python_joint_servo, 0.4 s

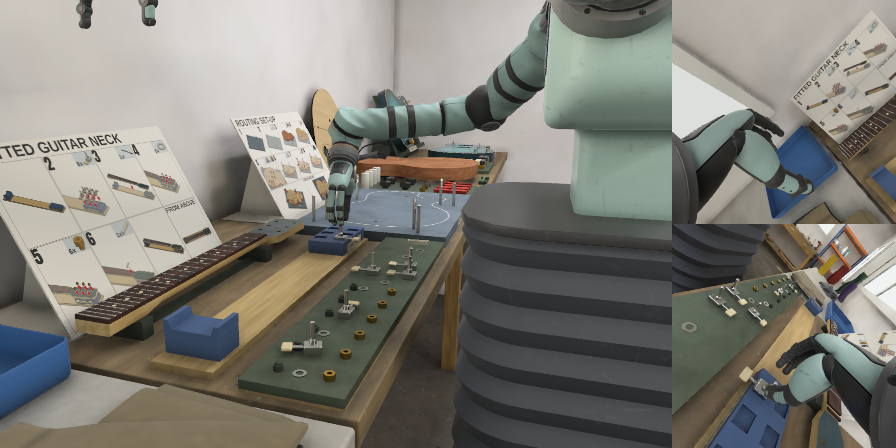R joints 31 51 -33 79 122 -90 -50, 436 -281 69, -3 0 -100, 0 100 0, 27, tips 13 19 105, 18 59 105, 4 59 105. L joints 81 75 -56 107 103 -94 80, 509 254 400, 0 0 -100, -100 0 0, 47, tips 13 2 104, 12 -80 105, 5 -36 62. Torso joints 385. Base. Camera 77 774 329, 32 -92 -24, -94 -33 0
right.servo_j([0.537, 0.893, -0.578, 1.385, 2.122, -1.565, -0.864])
right.gripper.move(0.027)
right.move_thumb(0.013, 0.019, 0.105)
right.move_index(0.018, 0.059, 0.105)
right.move_middle(0.004, 0.059, 0.105)
left.servo_j([1.407, 1.309, -0.983, 1.875, 1.795, -1.644, 1.404])
left.gripper.move(0.047)
left.move_thumb(0.013, 0.002, 0.104)
left.move_index(0.012, -0.080, 0.105)
left.move_middle(0.005, -0.036, 0.062)
torso.move(0.385)
base.move(0.000, 0.000, 0.000)

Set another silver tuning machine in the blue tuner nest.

right.servo_j([0.470, 0.927, -0.595, 1.638, 2.030, -1.470, -0.713])
right.gripper.move(0.031)
right.move_thumb(0.013, 0.017, 0.105)
right.move_index(0.018, 0.060, 0.105)
right.move_middle(0.004, 0.061, 0.105)
